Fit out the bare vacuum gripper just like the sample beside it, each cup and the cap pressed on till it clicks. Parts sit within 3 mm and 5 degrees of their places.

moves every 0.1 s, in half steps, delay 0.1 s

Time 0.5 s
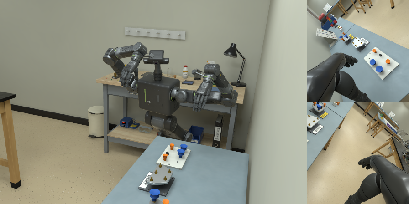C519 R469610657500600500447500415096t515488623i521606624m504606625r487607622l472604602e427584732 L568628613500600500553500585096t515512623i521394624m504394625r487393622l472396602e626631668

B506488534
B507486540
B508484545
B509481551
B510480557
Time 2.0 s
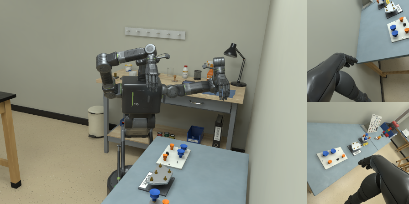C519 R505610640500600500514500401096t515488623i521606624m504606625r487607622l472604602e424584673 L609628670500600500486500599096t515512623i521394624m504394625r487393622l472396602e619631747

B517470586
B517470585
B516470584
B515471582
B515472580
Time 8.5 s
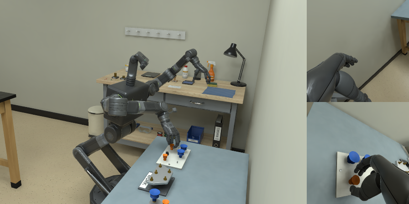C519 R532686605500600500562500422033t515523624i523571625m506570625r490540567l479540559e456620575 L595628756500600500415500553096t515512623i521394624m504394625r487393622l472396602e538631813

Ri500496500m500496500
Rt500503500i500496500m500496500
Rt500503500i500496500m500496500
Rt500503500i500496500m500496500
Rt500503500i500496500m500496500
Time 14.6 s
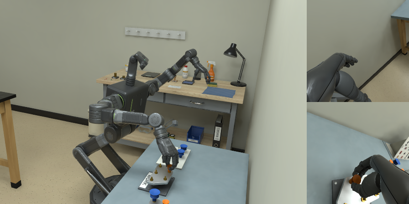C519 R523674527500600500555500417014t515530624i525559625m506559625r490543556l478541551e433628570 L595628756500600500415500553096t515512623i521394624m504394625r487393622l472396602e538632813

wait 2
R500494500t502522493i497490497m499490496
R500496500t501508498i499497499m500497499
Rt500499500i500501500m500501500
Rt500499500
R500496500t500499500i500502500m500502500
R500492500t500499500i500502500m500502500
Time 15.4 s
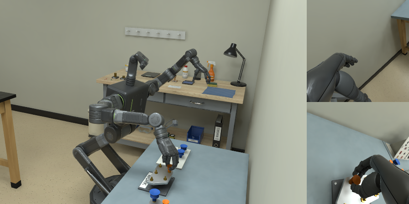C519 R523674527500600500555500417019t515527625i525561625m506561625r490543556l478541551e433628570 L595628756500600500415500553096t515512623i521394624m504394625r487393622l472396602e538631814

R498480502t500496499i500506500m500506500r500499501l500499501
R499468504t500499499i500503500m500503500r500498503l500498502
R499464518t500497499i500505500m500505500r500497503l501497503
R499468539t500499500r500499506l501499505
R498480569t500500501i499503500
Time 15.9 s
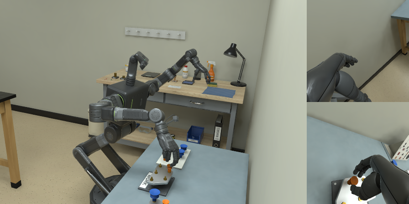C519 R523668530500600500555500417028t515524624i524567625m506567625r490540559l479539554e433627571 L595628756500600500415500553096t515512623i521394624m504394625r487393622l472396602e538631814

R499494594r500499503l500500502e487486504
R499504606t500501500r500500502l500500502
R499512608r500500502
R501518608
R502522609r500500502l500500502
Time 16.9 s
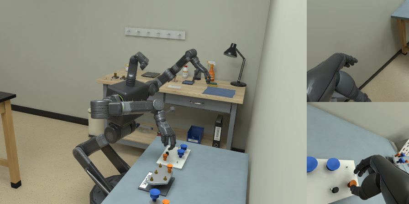C519 R524675580500600500555499417029t515524624i523569625m506569625r490540566l478539560e435623572 L595628756500600500415500553096t515512623i521394624m504394625r487393622l472396602e538632813

R499524541
R499514516
R499504504
hold
hold
R500514500
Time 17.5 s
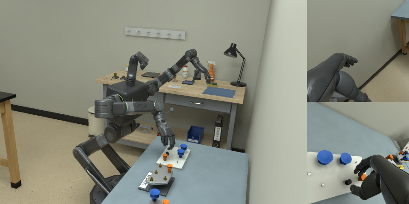C519 R524679588500600500555500417029t515524624i523569625m506569625r490540566l478539560e440622572 L595628756500600500415500553096t515512623i521394624m504394625r487393622l472396602e538632813

R500532500
R498546500
R498546498t500503500i500497500m500498500
R498534498t500505500i500495500m500495500
R498518498i500495500
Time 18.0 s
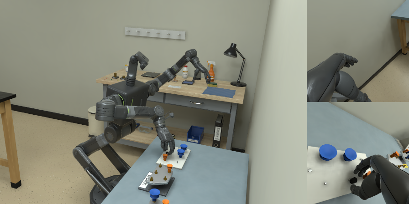C519 R524688588500600500555500417026t515526624i524567625m506567625r490540566l478539560e442625571 L595628756500600500415500553096t515512623i521394624m504394625r487393622l472396602e538632813

R498506500t500504500i500495500m500495500
R498502500t500504500i500495500m500495500
Rt500504500i500495500m500495500
Rt500504500i500495500m500495500
Rt500504500i500494500m500495500
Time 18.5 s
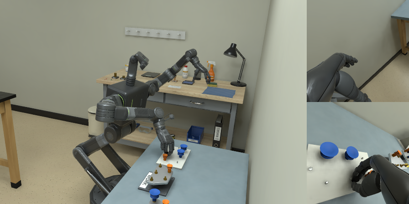C519 R525690588500600500555500417012t515532624i524559626m506559625r490540566l478539560e442626571 L595628756500600500415500553096t515512623i521394624m504394625r487393622l472396602e538632813

Rt500499500i500496500m500495500
Rt500504499i500498499m500499499r500500499
R498494498t501509497i499498498m500498498r500500497l501501498
R498484498t501511496i499498498
R497470496t501510497i499496498m500496498r500500497l501500497
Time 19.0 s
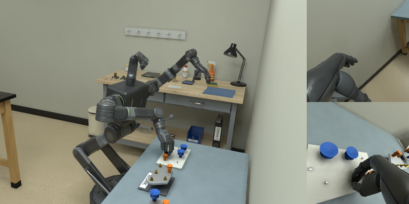C519 R524689588500600500555500417008t515534624i524557625m506557625r490540564l479539559e442626571 L595628756500600500415500553096t515512623i521394624m504394625r487393622l472396602e538632813

R497458492t501508498i499494498r500500497l501500497
R491450473i499494499r500500497e474480505
R484450448r500500497l500500498e456488502
R476454423i499495499r500500497l500500498
R471458406
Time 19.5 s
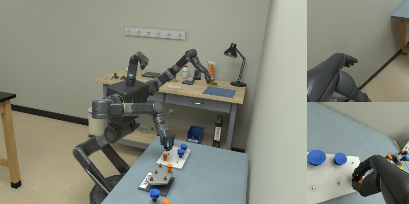C519 R523679581500600500555500417008t515534624i524557626m506557625r490540560l479540555e436623571 L595628756500600500415500553096t515512623i521394624m504394625r487393622l472396602e538631813

R470464400r500501498l500501498
R471470398
R471474398
R471478398r499501499l500501498
R469482396e472510503
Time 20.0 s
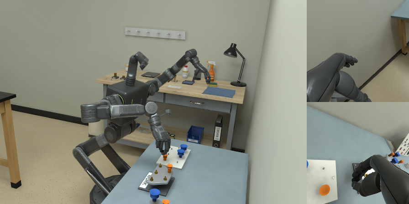C519 R516671555500600501555500417008t515534624i524557626m506557625r490541558l479541552e423628571 L595628756500600500415500553096t515512623i521394624m504394625r487393622l472396602e538632813

R469486396e482502503
R471492399r500501499
R473500407
R478510425
R485518450
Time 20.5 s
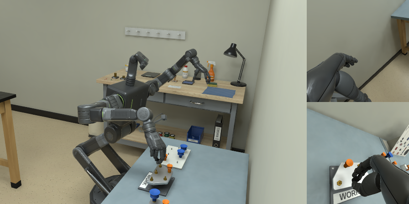C519 R509669530500600501555501417008t515534624i524557626m506557625r490542556l478541551e419630572 L595628756500600500415500553096t515512623i521394624m504394625r487393622l472396602e538632813

R491518475
R496508491
hold
hold
hold
hold
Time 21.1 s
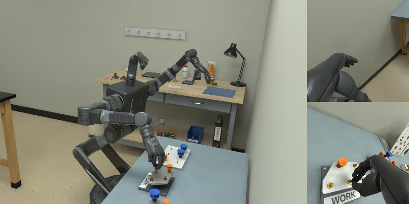C519 R507672525500600500555500417008t515534624i524557626m506557625r490542556l478541551e419631571 L595628756500600500415500553096t515512623i521394624m504394625r487393622l472396602e538631813

R500504502
R501510504
R498512502
R498508500
R498506500
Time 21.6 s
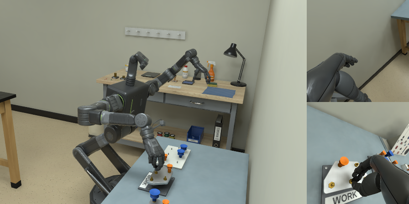C519 R507674525500600500555500417008t515534624i524557626m506557625r490542556l478541551e419632571 L595628756500600500415500553096t515512623i521394624m504394625r487393622l472396602e538631813

R500506502
hold
Rt502508498i499495498r500501499
hold
hold
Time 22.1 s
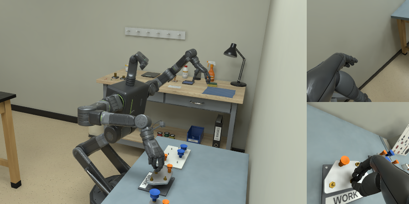C519 R507675525500600500555500417008t515534624i524557626m506557625r490543556l478541551e419632571 L595628756500600500415500553096t515512623i521394624m504394625r487393622l472396602e538631813

hold
hold
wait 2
R500506502t503515496i498492497m499494498r500500501l500500501
R500514502t504522491i497488495m499490495
R500518502t504523491i497487495m499489495
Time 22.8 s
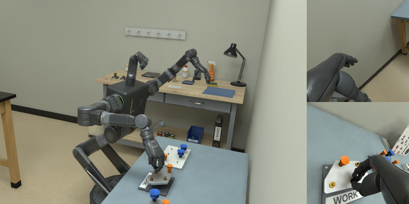C519 R508676525500600500555500417007t515534624i524556625m506557625r490543556l478541551e419632571 L595628756500600500415500553096t515512623i521394624m504394625r487393622l472396602e538631813

R500520500t504523491
R500520500t503522491r500500499
R500516500m500489495l500500499
R500516500
hold
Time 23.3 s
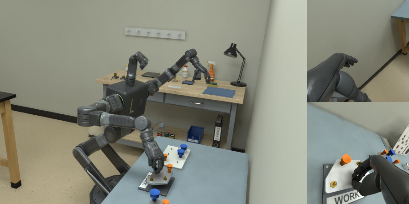C519 R507678525501600499555499417005t516536624i524555625m505556625r490543556l478541551e419633571 L594628756500600500415500553096t515512623i521394624m504394625r487393622l472396602e538632813

R500508500
R500500500
R500494500
R500488500
R500488500t501522491
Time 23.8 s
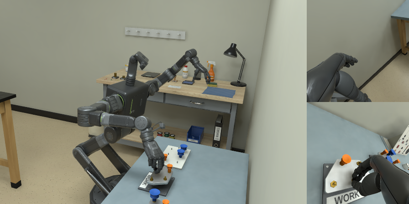C519 R507677525500600500555500417005t516536624i524555625m505557625r490543556l478541551e419633571 L595628756500600500415500553096t515512623i521394624m504394625r487393622l472396602e538632813

R500488500
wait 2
R500492500t500512496i499494498m500494497
R500496500t500501500i500500501m500501500
Rt500499500i500501500
R500494502t500499499i500502499m500502500
R500482502t500499499i500502499m500502500
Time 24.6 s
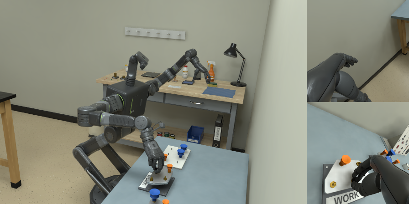C519 R508677525501600500555500417009t516533625i524556626m505558625r490543556l478541551e419633571 L595628756500600500415500553096t515512623i521394624m504394625r487393622l472396602e538631813

R500468502t500502500i499500500m500499500
R506454513t500496500i500506500m500505500r500500501l500500501
R513450528t500490500i500512500m500511500r500500503l501499503
R530456553t500485500i500517500m501516500r500499504l501497504e520476500
R544472575t500483500i500518500m501517500r500498507l500499504e529470501
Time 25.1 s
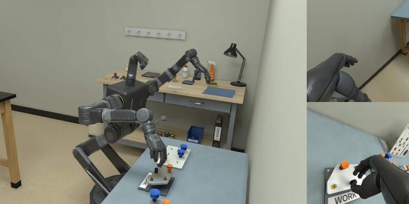C519 R510667529501600500555500417025t516526624i524566625m505566625r490542558l478541553e420630571 L595628756500600500415500553096t515512623i521394624m504394625r487393622l472396602e538631813

R552490586t500489500i500512500r500499504l500499503
R553502590r500501503
R555510592r500500502l501500502
R555514590
R555518590l501500502e556476504
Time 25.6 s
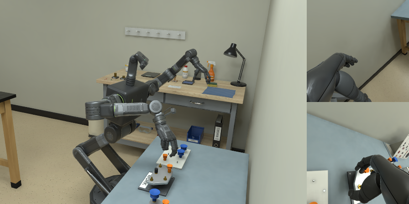C519 R523667551500600500555500417053t515512624i524581625m506581625r490541564l478539557e429625571 L595628756500600500415500553096t515512623i521394624m504394625r487393622l472396602e538631814

R553522590r500499501l500500502
R553526590r500499501
R550528586r500500501l500500501
R547532581
R541532570
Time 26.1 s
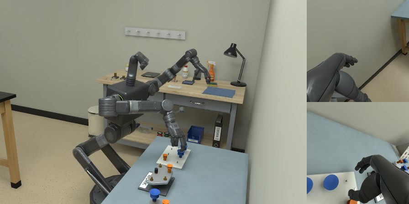C519 R537673574500600500555500417053t515512624i524581625m506581625r490540566l479539559e445620573 L595628756500600500415500553096t515512623i521394624m504394625r487393622l472396602e538631813

R530528551
R518522531
R506512513
R501504504
hold
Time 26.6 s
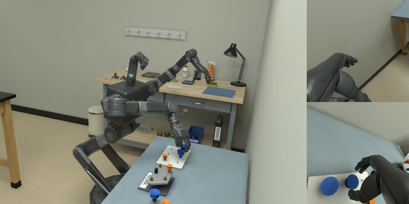C519 R543679583500600500555500417053t515512624i524581625m506581625r490540566l479539559e456620575 L595628756500600500415500553096t515512623i521394624m504394625r487393622l472396602e538632813

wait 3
R496498499
R495498497
R495498497
hold
hold
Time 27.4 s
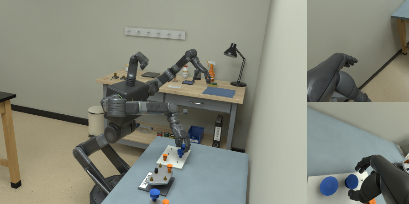C519 R543679583500600500555500417053t515512624i524581625m506581625r490540566l479539559e455620575 L595628756500600500415500553096t515512623i521394624m504394625r487393622l472396602e538632813

hold
R496508501
R496518501
R498524500e506502501
R500520498t500503500i500497500m500497500
R498514498t500506500i500495500m500495500
R496514499i500495500m500495500
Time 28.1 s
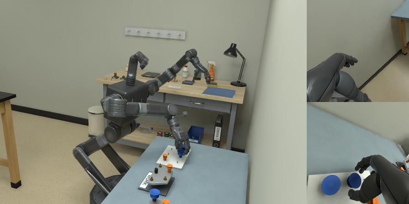C519 R543683583500600500555500417052t515513624i524580625m506580625r490540566l479539559e456621575 L595628756500600500415500553096t515512623i521394624m504394625r487393622l472396602e538631814

Rt499504500i500495500m500495500
Rt499504500i500495500m500495500
R498498500i500495500m500495500
Rt500503500i500495500m500495500
Rt500504500i500495500m500495500
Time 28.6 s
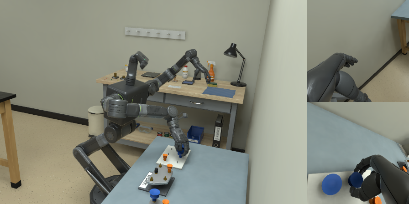C519 R543685583500600500555500417036t515520624i524572625m506572625r490540566l479539559e456622574 L595628756500600500415500553096t515512623i521394624m504394625r487393622l472396602e538631814

Ri500495500m500495500
R498498498t500499500i500498500m500495500
R498492498t501503500m500499499
R498482498t501509498i499498499m500498498r500500498l500500498
R495470497t501514498i499496499m500496498r500500497l501500497
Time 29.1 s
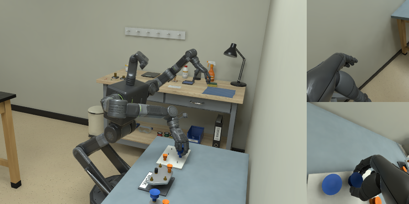C519 R543685583500600500555500417031t515520624i524567625m506566626r490540566l479539559e456622574 L595628756500600500415500553096t515512623i521394624m504394625r487393622l472396602e538631814

R494462491t500511498i499495499
R487458474t500510498i499493498m500494498r500500497l501501497
R478454449m500493498r500500497
R470454426l500500498
R465454411t501510498i500495499r500500497l500500498
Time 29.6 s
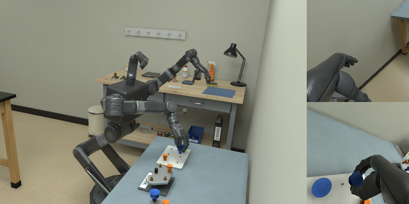C519 R541676578500600500555500417027t515524624i523566625m506566625r490540561l479540555e452620574 L595628756500600500415500553096t515512623i521394624m504394625r487393622l472396602e538631814

R462456403
R461458399t500510498m500496499r500501497l500501498
R461462397
R461466397t500511498i499495499m500495498r499501498l500501498e465504498
R461470395e473504499
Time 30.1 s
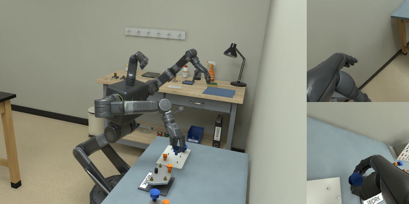C519 R532666554500600500555500417025t515525624i524566625m506565625r491541557l479541552e439622572 L595628756500600500415500553096t515512623i521394624m504394625r487393622l472396602e538631814

R458472394e478502500
R459480396t501510498r500502499l500501500
R461488395
R461502399
R465518411
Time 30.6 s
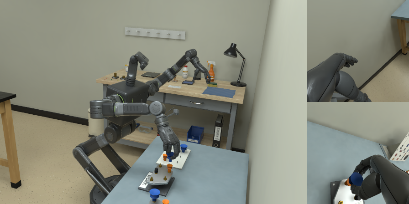C519 R523660527500600501555501417024t515526624i524565625m506565625r490543556l478542551e434623571 L595628756500600500415500553096t515512623i521394624m504394625r487393622l472396602e538632813

R473532432
R485536462
R493528485
hold
hold
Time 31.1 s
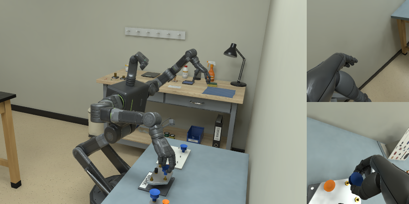C519 R517667512500600501555500417025t515525624i524566625m506565625r490543556l478542551e435627570 L595628756500600500415500553096t515512623i521394624m504394625r487393622l472396602e538632813

hold
R498498500
hold
R498498502
hold
hold
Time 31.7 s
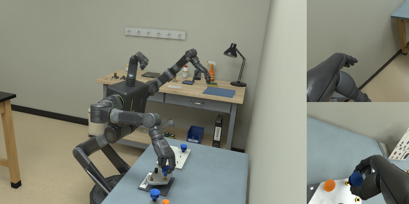C519 R517668512500600500555500417028t515523624i524567625m506566625r490543556l478542551e435627570 L595628756500600500415500553096t515512623i521394624m504394625r487393622l472396602e538632813

hold
R500502500
R500506502
R500510502
R498512502
R498510500
R498506500
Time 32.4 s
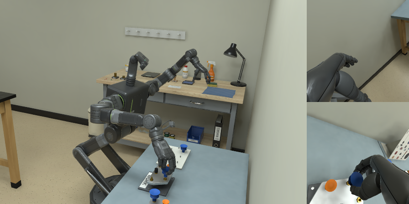C519 R518670512500600500555500417028t515523625i524567625m506567625r490543556l478542551e435628570 L595628756500600500415500553096t515512623i521394624m504394625r487393622l472396602e538632813

R498502500
hold
hold
hold
R498506500t502521494i499490497m499490497r500500501l500499501
R498512500t504532489i498484495m499485495
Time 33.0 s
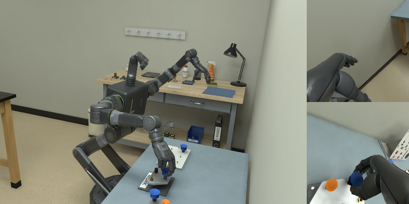C519 R518671512500600500555500417029t515523625i524567625m506567625r490543556l478542551e435629570 L595628756500600500415500553096t515512623i521394624m504394625r487393622l472396602e538632813

R498520500t504533488i498483495m499484494
R500524502m500484494r500500499l501500499
R500530500t504533488i497484495
R500532500
R500532498
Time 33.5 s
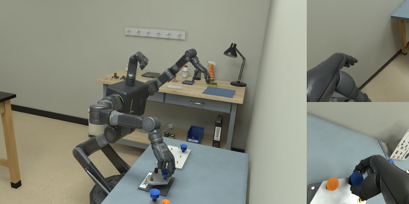C519 R517673512501600499555499417027t515524624i525566625m506566625r490543556l478541551e434630570 L594628756500600500415500553096t515512623i521394624m504394625r487393622l472396602e538632813

R500530498
R500518498
R500504498
R500496500
R500490500
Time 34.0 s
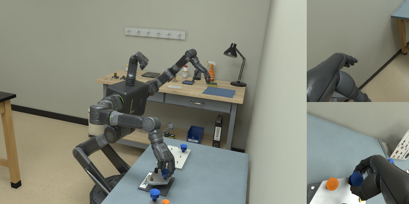C519 R517673512501600500555500416027t515524624i524566625m506566625r490543556l478541551e434630570 L595628756500600500415500553096t515512623i521394624m504394625r487393622l472396602e538632813

hold
R500490502
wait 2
R502494500t501517496i499492498m500492497
R502498500t500501500i500499500m500499500
R500498502t500499500i500501500m500501500
